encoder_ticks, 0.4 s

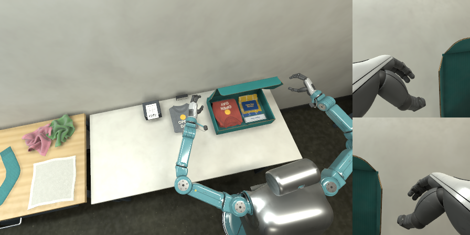R joints 131 63 -97 88 94 -9 36, 756 -296 249, 61 61 -50, 72 -15 68, 50, tips 15 15 124, 21 79 125, 4 80 126. L joints 127 64 -92 89 84 -11 44, 754 289 248, 61 -62 -50, -72 -15 -68, 51, tips 15 -14 125, 21 -80 125, 4 -80 125. Torso joints 76. Base. Camera 170 503 1344, 43 -4 -90, -20 -98 -5
3537,2770,939,3044,3120,1944,2455,50,15,15,124,21,79,125,4,80,126,3488,2771,1006,3060,3009,1921,2547,51,15,-14,125,21,-80,125,4,-80,125,76,0,0,2048

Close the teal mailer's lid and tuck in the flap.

3406,2703,1176,2896,3458,1769,1909,50,15,15,124,21,79,125,4,80,126,3388,2707,1197,2931,3383,1784,1982,51,15,-14,125,21,-79,126,4,-80,125,74,0,0,2048
